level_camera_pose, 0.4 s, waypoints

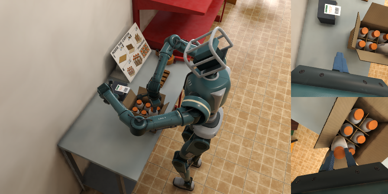R 35 1338 986, 0 100 1, -35 -1 94, 32. L -218 1315 1024, 14 94 31, 91 1 -42, 0. Base. Camera 2432, -1 78 63, 100 1 0
R509834497500600501465499594032 L446829506514594531591501458000 B500500500

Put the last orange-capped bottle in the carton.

R509837497500600500465499594011
